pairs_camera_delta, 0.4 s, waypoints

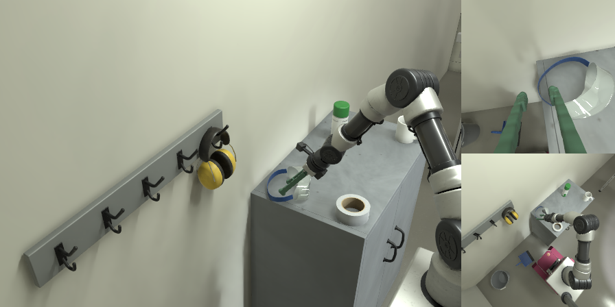R 197 115 1768, -48 50 73, 53 -50 69, 43. Camera 1212, -3 -82 -58

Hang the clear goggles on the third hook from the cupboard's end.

position x=-29 y=+51 z=+57 rotation rx=+0.0 ry=+0.1 rz=-0.1 grip=-3
